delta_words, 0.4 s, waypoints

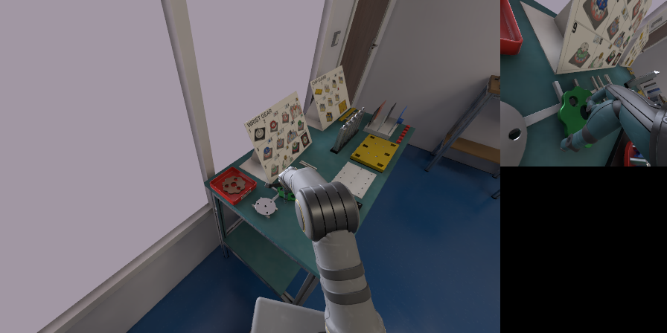R 161 664 544, 4 100 -5, 31 3 95, 65, tips 12 -4 104, 17 35 53, 4 112 99. Base. Camera 1481, 0 68 73, 100 0 0

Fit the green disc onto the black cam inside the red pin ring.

R right 0 close 20t500513500i500499500m499487506
